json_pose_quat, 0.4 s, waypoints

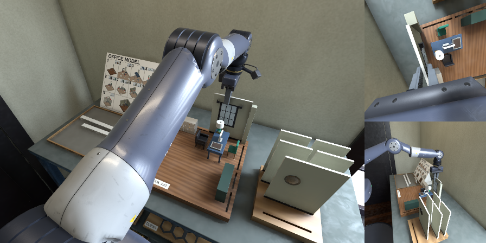R 729 -88 228, -1 0 -100, -100 3 1, 15. Base. Camera 62 -156 660, 71 28 -65, 37 -93 1
{"arm": {"position": [0.729, -0.088, 0.228], "rotation": [0.002, 0.695, -0.719, -0.003], "gripper": 0.015}, "base": [0.000, 0.000, 0.000]}

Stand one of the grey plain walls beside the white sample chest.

{"arm": {"position": [0.729, -0.089, 0.234], "rotation": [0.003, 0.695, -0.719, -0.003], "gripper": 0.026}}
